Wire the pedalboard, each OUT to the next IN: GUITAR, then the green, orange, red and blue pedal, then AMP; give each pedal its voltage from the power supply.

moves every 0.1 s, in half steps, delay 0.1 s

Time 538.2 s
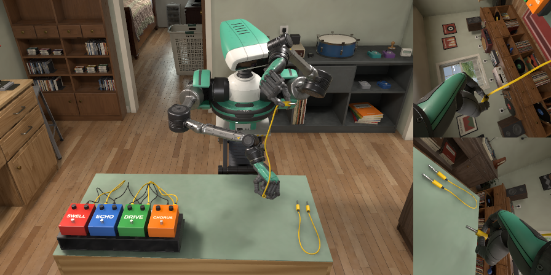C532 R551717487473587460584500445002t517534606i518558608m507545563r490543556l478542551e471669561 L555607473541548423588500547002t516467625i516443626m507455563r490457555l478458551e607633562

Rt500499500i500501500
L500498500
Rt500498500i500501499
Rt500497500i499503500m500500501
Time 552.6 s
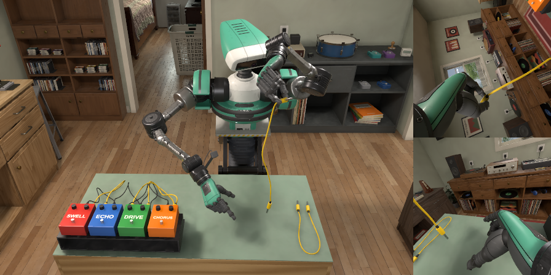C532 R521721484574567497495500400071t515488623i515604624m507544574r490540566l479539560e439687582 L554607473541547422589500546002t516466624i516443626m507455563r490457555l478458551e608632563

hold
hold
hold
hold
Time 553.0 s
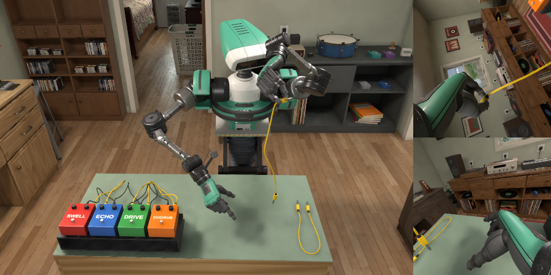C532 R521721484574567497495500400071t515488623i515604624m507544574r490540566l479539560e439687582 L554607473541547422589500546002t516466624i516443626m507455563r490457555l478458551e608632563

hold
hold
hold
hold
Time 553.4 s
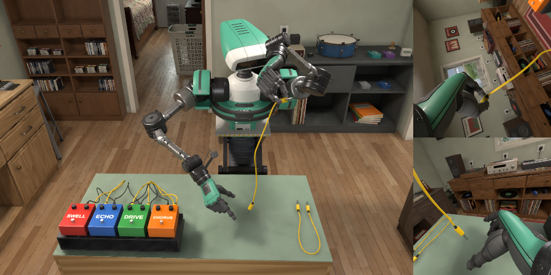C532 R521721484574567497495500400071t515488623i515604624m507544574r490540566l479539560e439687582 L554607473541547422589500546002t516466624i516443626m507455563r490457555l478458551e608632563

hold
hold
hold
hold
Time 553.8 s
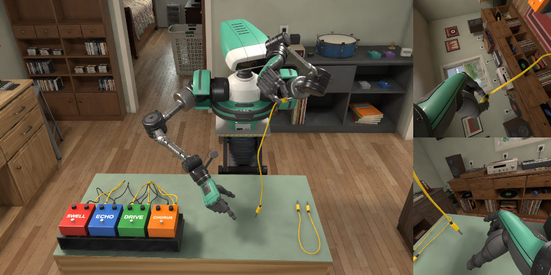C532 R521721484574567497495500400071t515488623i515604624m507544574r490540566l479539560e439687582 L554607473541547422589500546002t516466624i516443626m507455563r490457555l478458551e608632563

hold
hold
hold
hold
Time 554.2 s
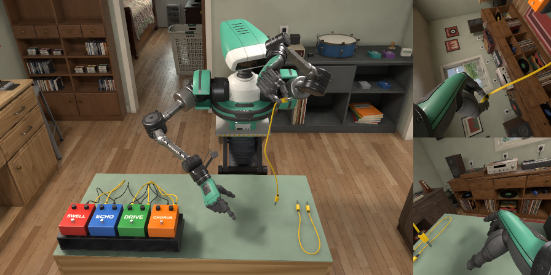C532 R521721484574567497495500400071t515488623i515604624m507544574r490540566l479539560e439687582 L554607473541547422589500546002t516466624i516443626m507455563r490457555l478458551e608632563

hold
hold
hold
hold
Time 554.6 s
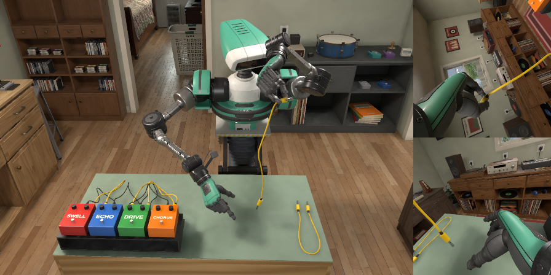C532 R521721484574567497495500400071t515488623i515604624m507544574r490540566l479539560e439687582 L554607473541547422589500546002t516466624i516443626m507455563r490457555l478458551e608632563

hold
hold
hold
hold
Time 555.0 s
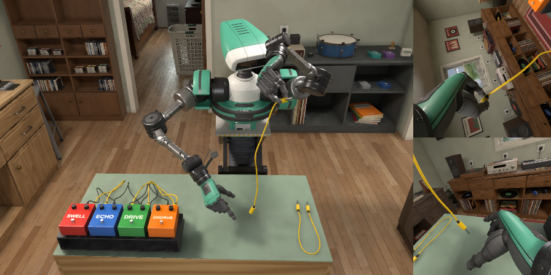C532 R521721484574567497495500400071t515488623i515604624m507544574r490540566l479539560e439687582 L554607473541547422589500546002t516466624i516443626m507455563r490457555l478458551e608632563

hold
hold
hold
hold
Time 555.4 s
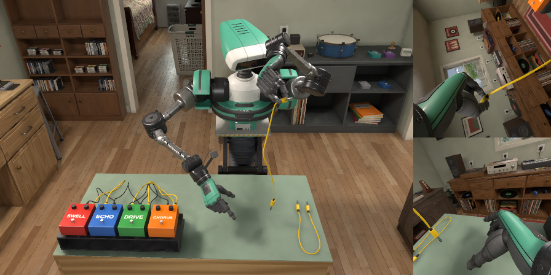C532 R521721484574567497495500400071t515488623i515604624m507544574r490540566l479539560e439687582 L554607473541547422589500546002t516466624i516443626m507455563r490457555l478458551e608632563

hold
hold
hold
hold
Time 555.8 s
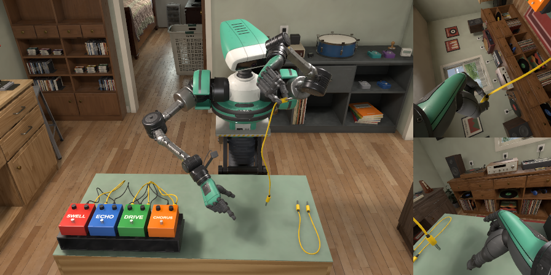C532 R521721484574567497495500400071t515488623i515604624m507544574r490540566l479539560e439687582 L554607473541547422589500546002t516466624i516443626m507455563r490457555l478458551e608632563

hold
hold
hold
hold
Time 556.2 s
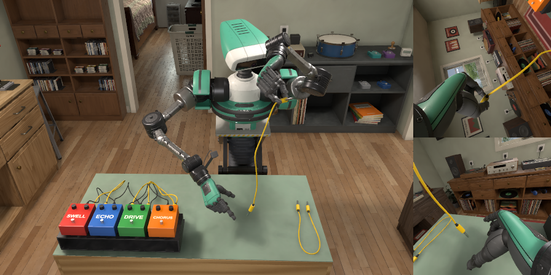C532 R521721484574567497495500400071t515488623i515604624m507544574r490540566l479539560e439687582 L554607473541547422589500546002t516466624i516443626m507455563r490457555l478458551e608632563

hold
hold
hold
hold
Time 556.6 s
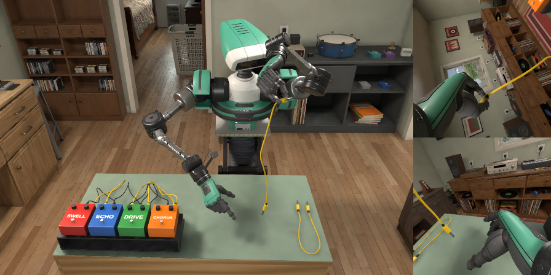C532 R521721484574567497495500400071t515488623i515604624m507544574r490540566l479539560e439687582 L554607473541547422589500546002t516466624i516443626m507455563r490457555l478458551e608632563

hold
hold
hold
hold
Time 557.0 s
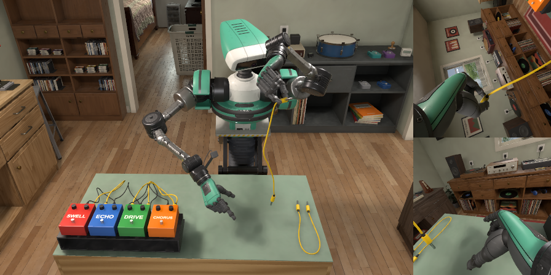C532 R521721484574567497495500400071t515488623i515604624m507544574r490540566l479539560e439687582 L554607473541547422589500546002t516466624i516443626m507455563r490457555l478458551e608632563

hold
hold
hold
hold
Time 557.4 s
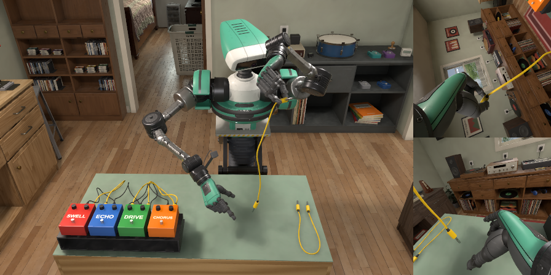C532 R521721484574567497495500400071t515488623i515604624m507544574r490540566l479539560e439687582 L554607473541547422589500546002t516466624i516443626m507455563r490457555l478458551e608632563

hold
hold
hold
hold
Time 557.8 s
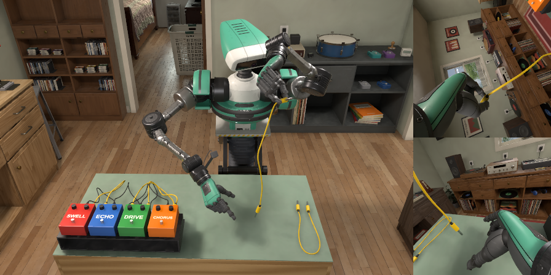C532 R521721484574567497495500400071t515488623i515604624m507544574r490540566l479539560e439687582 L554607473541547422589500546002t516466624i516443626m507455563r490457555l478458551e608632563

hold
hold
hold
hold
